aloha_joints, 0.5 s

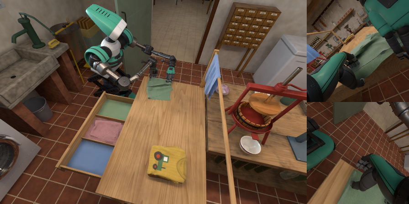R joints 81 13 -71 94 75 -88 -25, 445 67 803, 6 -34 -94, -16 92 -35, 51, tips 14 13 125, 21 79 125, 4 80 126, -12 80 122, -28 82 109. L joints 61 34 -40 74 103 -68 -65, 608 98 802, 7 -39 -92, -16 91 -39, 50, tips 15 -14 124, 21 -79 125, 4 -80 125, -13 -80 122, -27 -82 109. Torso joints 156. Base. Camera 853 -960 1732, -22 61 -76, 92 39 5
[1.068, 0.592, -0.694, 1.297, 1.800, -1.193, -1.137, 0.52, 0.015, -0.014, 0.124, 0.021, -0.079, 0.125, 0.004, -0.080, 0.125, -0.013, -0.080, 0.122, -0.027, -0.082, 0.109, 1.407, 0.235, -1.243, 1.638, 1.306, -1.542, -0.441, 0.54, 0.014, 0.013, 0.125, 0.021, 0.079, 0.125, 0.004, 0.080, 0.126, -0.012, 0.080, 0.122, -0.028, 0.082, 0.109, 0.156, 0.000, 0.000, 0.000]

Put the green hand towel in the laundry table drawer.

[1.042, 0.604, -0.668, 1.295, 1.832, -1.197, -1.171, 0.52, 0.015, -0.014, 0.124, 0.022, -0.080, 0.126, 0.004, -0.080, 0.125, -0.013, -0.080, 0.122, -0.027, -0.081, 0.109, 1.445, 0.156, -1.294, 1.574, 1.274, -1.601, -0.407, 0.51, 0.015, 0.014, 0.125, 0.021, 0.079, 0.125, 0.004, 0.080, 0.126, -0.013, 0.080, 0.122, -0.027, 0.082, 0.109, 0.156, 0.000, 0.000, 0.000]
